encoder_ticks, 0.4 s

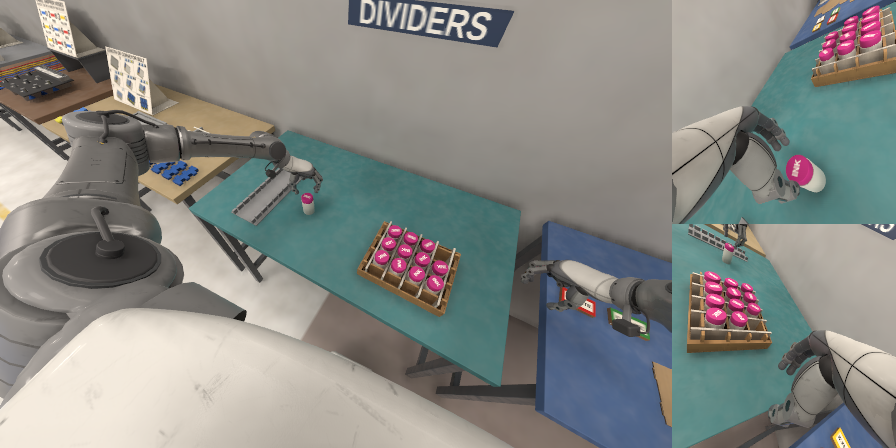R joints 78 88 -125 112 -20 0 102, 517 -362 172, 0 0 -100, 77 63 0, 55, tips 13 15 134, 26 86 136, 7 87 135, -11 43 71. L joints 50 72 -72 94 101 -32 -31, 635 383 123, 0 0 -100, -63 78 0, 55, tips 13 -15 134, 25 -86 135, 7 -87 135, -11 -43 71. Torso joints 905. Base. Camera 123 30 734, 54 24 -81, 41 -91 0
2930,3046,628,3317,1818,2048,3205,55,13,15,134,26,86,136,7,87,135,-11,43,71,2621,2868,1228,3119,3199,1683,1697,55,13,-15,134,25,-86,135,7,-87,135,-11,-43,71,905,0,0,2048

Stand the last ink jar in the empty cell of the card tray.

2931,3045,627,3317,1818,2048,3205,55,13,15,134,26,86,136,7,86,135,-11,43,70,2613,2858,1226,3111,3193,1691,1694,56,13,-14,134,26,-86,135,7,-87,135,-11,-43,71,905,0,0,2048
